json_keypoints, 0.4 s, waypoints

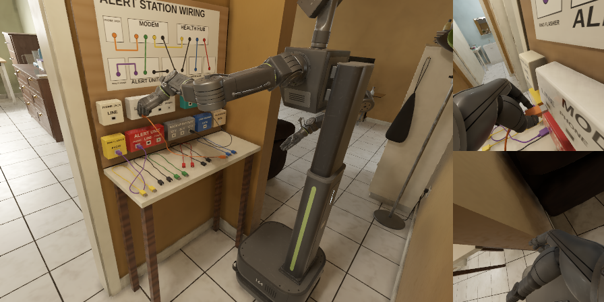R 209 -223 819, -3 94 -33, 70 -21 -68, 81, tips 13 -10 103, 18 89 104, 3 89 105, -11 90 102, -24 88 86. L 533 520 1060, 47 2 -88, -5 -100 -5, 4, tips 12 -27 104, 13 -51 105, 6 -38 53, -9 -36 47, -18 -35 43. Base. Camera -367 1015 1386, 58 -68 -44, -74 -67 7
{"right": {"points": [212.5, -336.0, 857.8, 173.4, -211.9, 852.7, 244.1, -233.3, 784.4], "thumb": [12.6, -10.3, 103.3], "index": [17.7, 89.0, 104.3], "middle": [3.3, 89.5, 105.3], "ring": [-10.5, 89.9, 102.2], "little": [-23.7, 87.9, 85.8]}, "left": {"points": [476.7, 517.6, 1166.2, 532.9, 508.3, 1059.8, 534.0, 532.6, 1061.1], "thumb": [12.5, -27.2, 104.3], "index": [13.1, -50.6, 105.0], "middle": [5.5, -37.6, 52.6], "ring": [-8.7, -35.9, 46.7], "little": [-18.1, -34.6, 42.8]}, "base": [0.0, 0.0, 0.000]}

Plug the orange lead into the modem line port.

{"right": {"points": [212.4, -335.9, 857.8, 173.4, -211.9, 852.7, 244.1, -233.2, 784.4]}, "left": {"points": [478.3, 514.1, 1165.8, 536.0, 509.8, 1060.3, 535.7, 529.8, 1061.1], "thumb": [14.5, -41.2, 100.3], "index": [15.0, -38.6, 101.1], "middle": [5.5, -37.1, 53.0], "ring": [-9.0, -35.3, 47.1], "little": [-17.7, -34.0, 43.1]}, "base": [0.1, 0.0, 0.000]}
